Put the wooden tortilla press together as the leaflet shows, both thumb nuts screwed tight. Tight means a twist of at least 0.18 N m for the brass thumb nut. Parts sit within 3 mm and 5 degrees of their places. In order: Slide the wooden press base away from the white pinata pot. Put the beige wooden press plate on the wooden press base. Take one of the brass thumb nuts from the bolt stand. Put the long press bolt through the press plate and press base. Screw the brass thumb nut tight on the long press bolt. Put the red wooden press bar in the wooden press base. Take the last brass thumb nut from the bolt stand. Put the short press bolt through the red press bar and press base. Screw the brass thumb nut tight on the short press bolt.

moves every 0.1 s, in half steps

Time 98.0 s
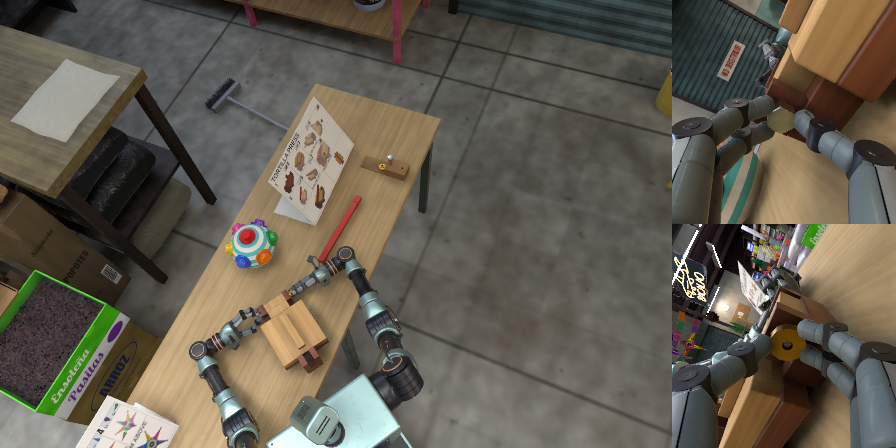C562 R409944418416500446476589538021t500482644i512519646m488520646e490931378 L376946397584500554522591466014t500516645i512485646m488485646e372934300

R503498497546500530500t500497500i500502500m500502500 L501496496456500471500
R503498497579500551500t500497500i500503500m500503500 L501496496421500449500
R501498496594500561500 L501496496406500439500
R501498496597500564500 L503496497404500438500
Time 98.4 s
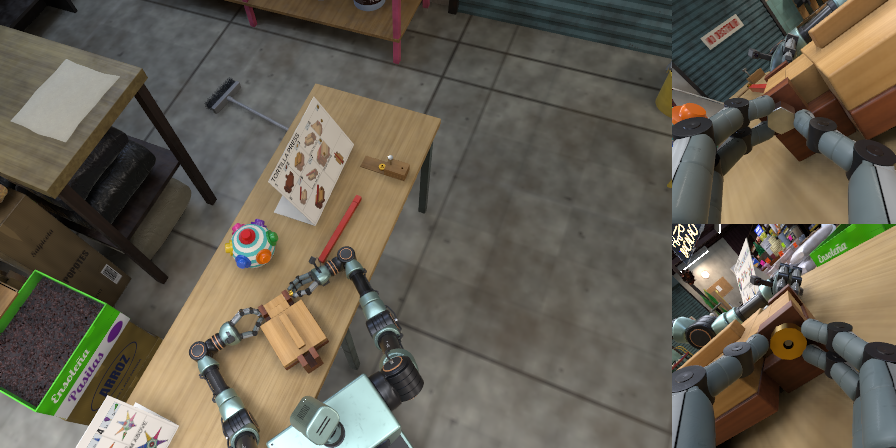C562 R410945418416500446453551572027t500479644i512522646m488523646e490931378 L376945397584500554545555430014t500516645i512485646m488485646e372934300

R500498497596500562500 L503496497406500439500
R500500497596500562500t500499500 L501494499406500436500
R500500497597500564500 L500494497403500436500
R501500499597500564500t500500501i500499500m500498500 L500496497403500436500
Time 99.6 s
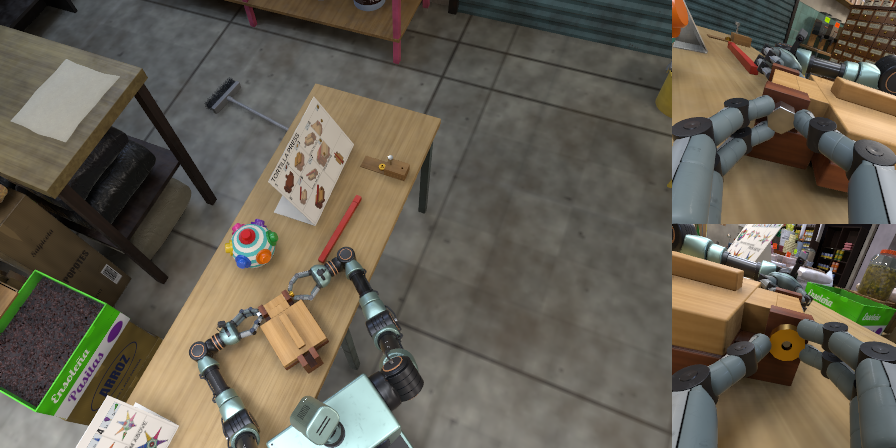C562 R409945418416500445447480582021t500481645i512518646m488519646e490931378 L376945397584500554554485417014t500516645i512485646m488485646e373934299

R501494499404500438500t500511496i500492498m500491498 L500498497597500564500
R501496499403500436500 L500498497597500564500
R501496499403500436500m500491497 L500498497597500564500
R501494499403500436500t500510496i500493498m500492497 L500498497597500564500
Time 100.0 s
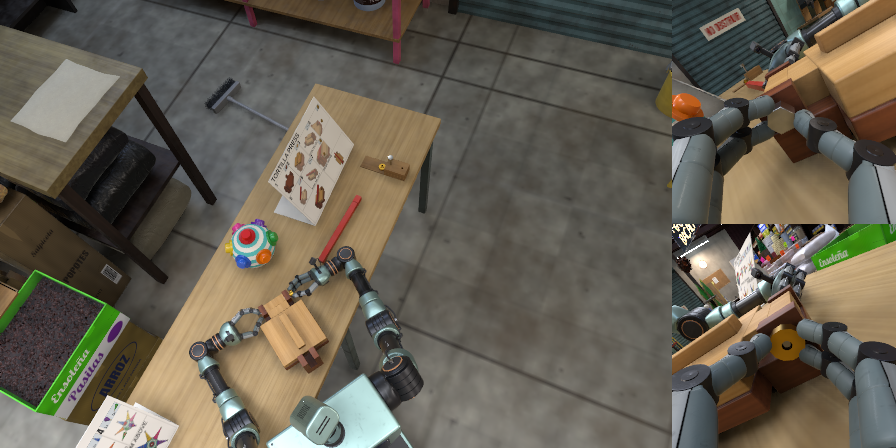C562 R409945418416500445456559567020t500481645i512518646m488519647e490931378 L377945397584500554542563435014t500516645i512485646m488485646e373934299

R501494499417500445500t500508497i500494498 L499498499583500555500
R503496497451500467500 L499498499549500533500
L500498497519500512500
R503498497m500493498
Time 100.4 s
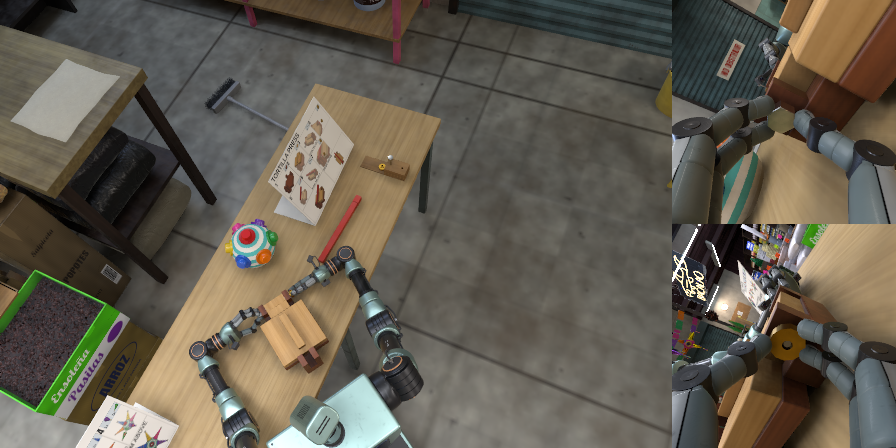C562 R409944418416500445476589538020t500482645i512519646m488519646e490931378 L376945397584501555522592466014t500516645i512485646m488485646e372934300

hold
Rt500505499i500496499m500495499
R501498496t500501500i500499500m500499500
R500498494513500510500t500499500i500501500m500501500
R500498494549500533500t500498500i500502500m500502500
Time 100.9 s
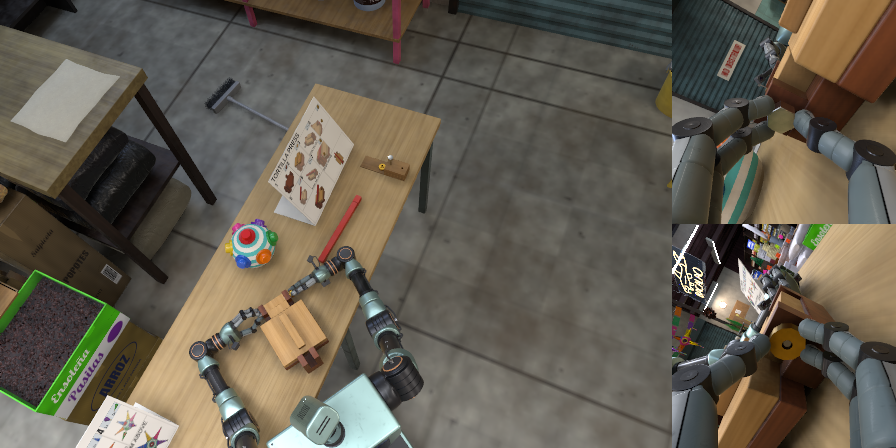C562 R409945418416500446471585544023t500480645i512520647m488521647e490931378 L376945397584500555522592466014t500516645i512485646m488485646e372934300

R500498494581500554500t500496500i500503500m500504500
R501498496594500561500i500503500
R500498497597500564500
R501500499597500564500
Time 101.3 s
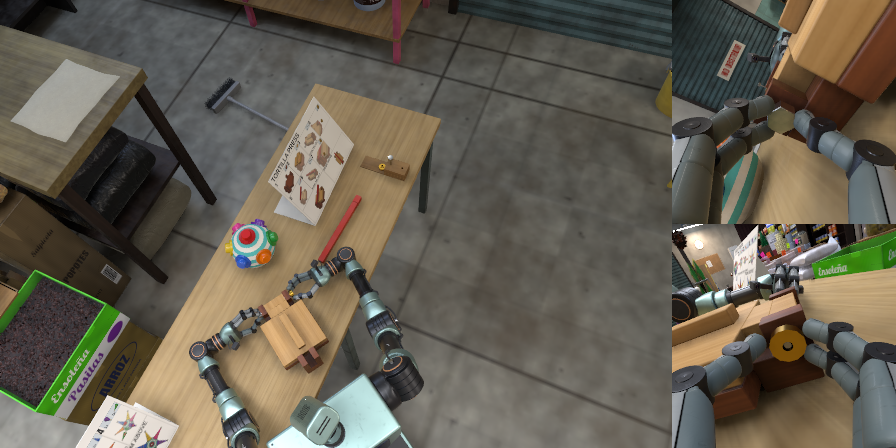C562 R409945418416500446447520582030t500477645i512523647m488524647e490932377 L377946397584501555522592466014t500516645i512485646m488485646e372934300

R500500497597500564500t500499500
R500500497596500562500t500499500
R500500497597500564500t500503500i500497500m500496500
R501498499596500562500t500505500i500495500m500494500
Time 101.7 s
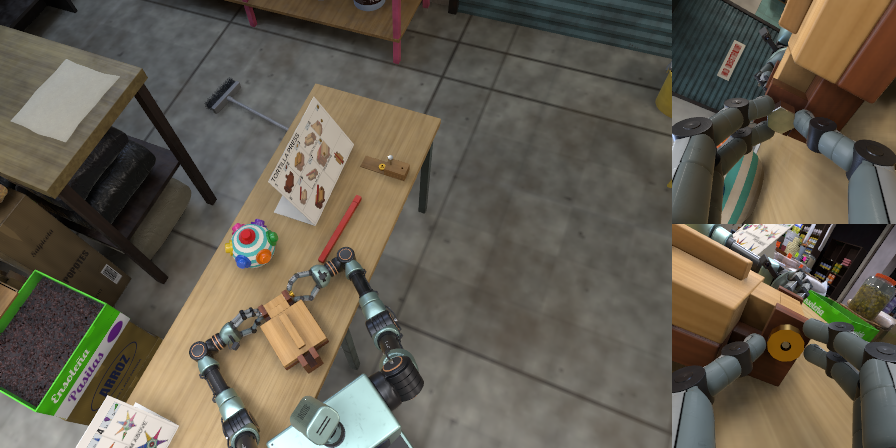C562 R409945418416500446456441568028t500477645i512522647m488523647e490931378 L377945397584501555522592466014t500516645i512485646m488485646e372934300

R500498500591500558500t500505500
R501498499533500521500t500502500i500498500m500498500
R500496497459500474500t500508497i500495498m500494497
R501496496416500446500t500516493i500489496m500487495
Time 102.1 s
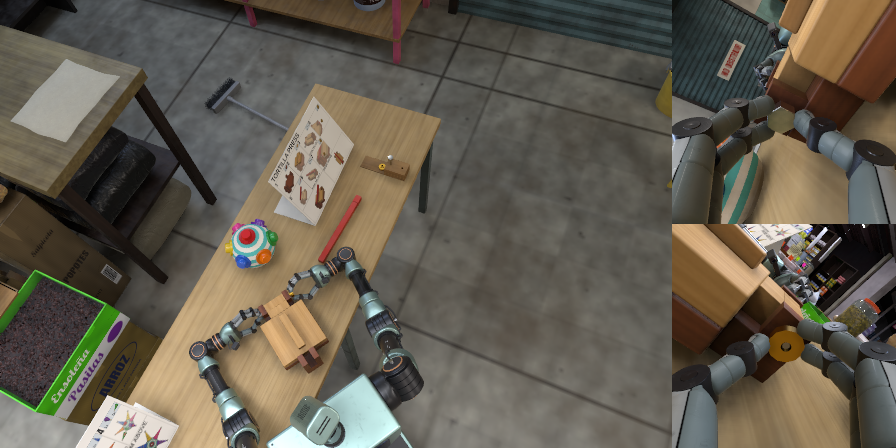C562 R409945418416500446462428559022t500480646i512518646m488521647e490931378 L376945397584501555522592466014t500516645i512485646m488485646e372934300

R501496496404500438500t500516493m500486495
R503496497404500438500t500515494i500491497m500485495
R503496497403500436500i500491497
R503496497406500436500t500517493i500489496m500483494
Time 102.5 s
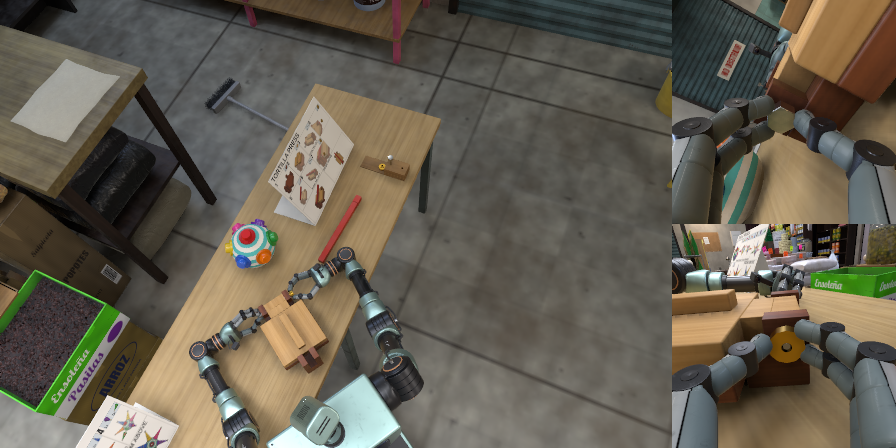C562 R409945418416500446446514583019t500482645i512516645m488520647e490932377 L377945397584501555522591466014t500516645i512485646m488485646e372934300

R501496499403500436500
R501496499399500435500t500508497i500495498m500491497
R501496499399500435500t500499500i500499500m500499500
R503496497444498463500t500498500i500501500m500501500
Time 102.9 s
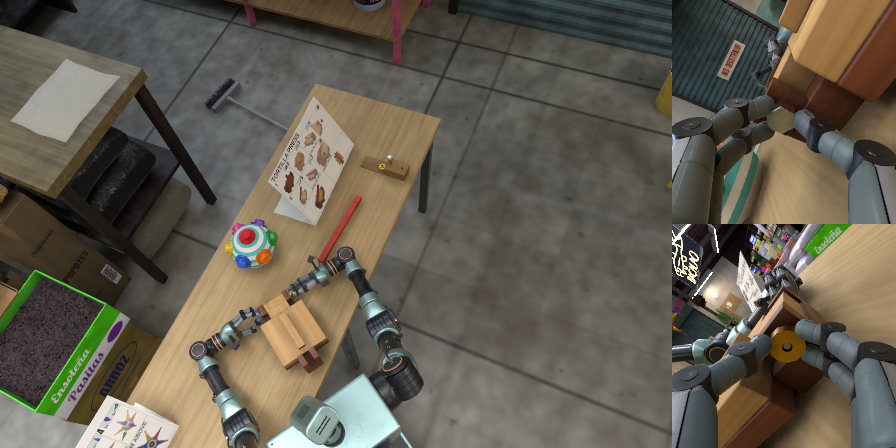C562 R409945418416500446469582548021t500481645i512517646m488522647e490932377 L376946397584501555522591466014t500516645i512485646m488485646e372934300

R501498496520498514500t500497500i500503500m500502500
R503498494579500551500t500497500i500503500m500503500
R503498494597500564500
R501498496601500565500m500501500
